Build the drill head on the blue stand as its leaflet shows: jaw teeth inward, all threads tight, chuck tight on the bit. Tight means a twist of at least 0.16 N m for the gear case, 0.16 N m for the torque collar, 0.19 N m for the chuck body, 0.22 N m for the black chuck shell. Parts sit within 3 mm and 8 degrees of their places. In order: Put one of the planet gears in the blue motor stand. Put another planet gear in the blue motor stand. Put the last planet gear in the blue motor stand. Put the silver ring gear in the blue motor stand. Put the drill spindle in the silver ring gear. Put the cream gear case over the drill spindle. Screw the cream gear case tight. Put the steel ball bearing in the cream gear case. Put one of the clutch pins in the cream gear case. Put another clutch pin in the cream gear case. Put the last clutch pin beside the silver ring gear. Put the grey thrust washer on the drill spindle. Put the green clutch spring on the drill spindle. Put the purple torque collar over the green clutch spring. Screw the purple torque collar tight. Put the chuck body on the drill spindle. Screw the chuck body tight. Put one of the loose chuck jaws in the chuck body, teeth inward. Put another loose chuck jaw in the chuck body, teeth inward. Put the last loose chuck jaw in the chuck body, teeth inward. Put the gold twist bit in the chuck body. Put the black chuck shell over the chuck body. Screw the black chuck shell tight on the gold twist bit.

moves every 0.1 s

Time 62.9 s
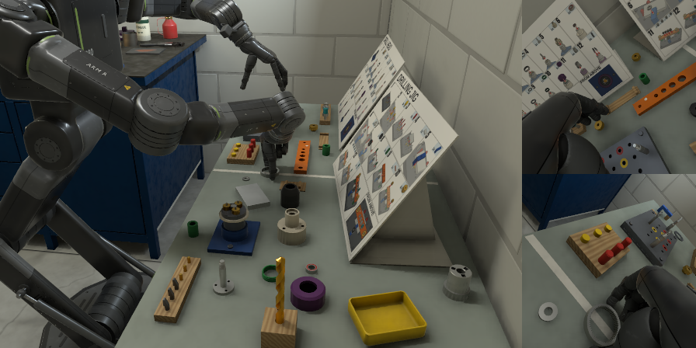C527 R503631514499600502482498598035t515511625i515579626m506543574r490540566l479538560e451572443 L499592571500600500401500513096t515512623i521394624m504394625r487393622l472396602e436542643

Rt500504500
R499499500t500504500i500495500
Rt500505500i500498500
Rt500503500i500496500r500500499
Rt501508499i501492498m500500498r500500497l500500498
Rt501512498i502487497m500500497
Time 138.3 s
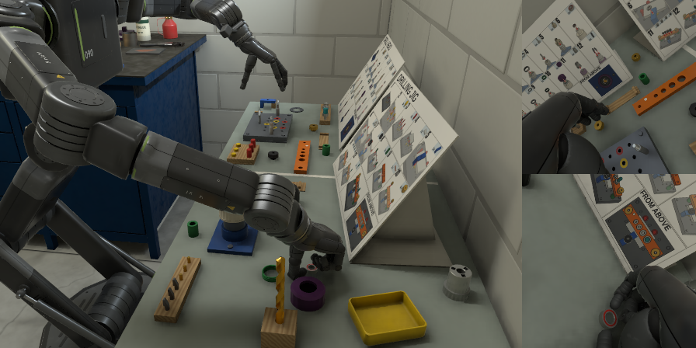C527 R521636414500600500584500553014t517526606i517566608m506544574r490540566l479539560e432556402 L499592571500600500401500513096t515512623i521394624m504394625r487393622l472396602e436542643

Rt501503500i501495500
Rt500502500i500495500
Rt500502500i500495500
Rt500499500i500499500
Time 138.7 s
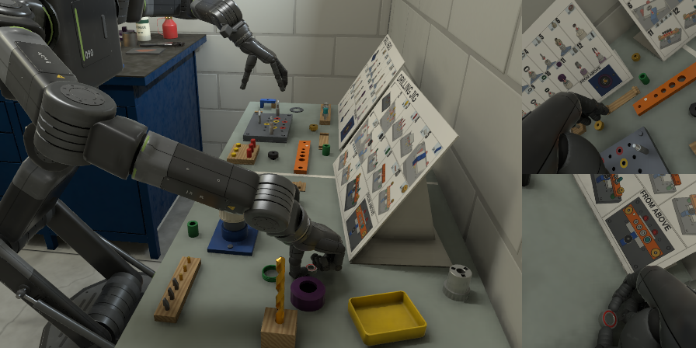C527 R521636415500600500584500553009t517529607i518563608m506544574r490540566l479539560e432556402 L499592571500600500401500513096t515512623i521394624m504394625r487393622l472396602e436542643

Rt500501499i500498499m500500499r500500499l500500499
Rt500504498i501496498m500500497r500500497l501500497
Rt500505498i501495498
Rt500506498i501493498m500500497r500500497l501501497
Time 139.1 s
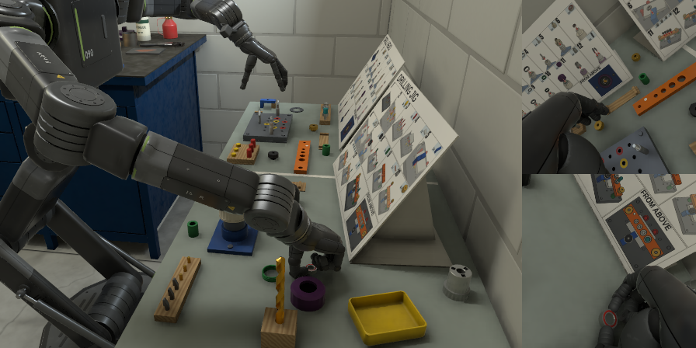C527 R521636414500600500584500554008t517530606i518562607m506544571r490540564l479539557e432556402 L499592571500600500401500513096t515512623i521394624m504394625r487393622l472396602e436542643

Rm500500497r500500497l501500497
Rm500500497l500500498
Ri501493497m500500497r500500497l500500498
Rm500500497r500500497l500500498
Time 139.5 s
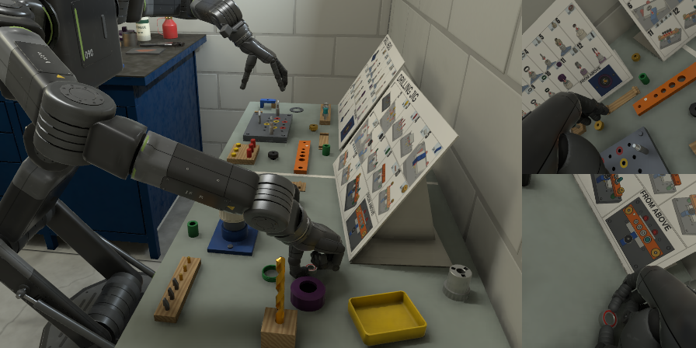C527 R521636414500600500584500554007t517530606i518562608m506544568r490540560l479539554e432556402 L499592571500600500401500513096t515512623i521394624m504394625r487393622l472396602e436542643

R499497500
R499483500500498500500m500500497r500501498l500501498
R498466501500494499500
R490449506500485499500
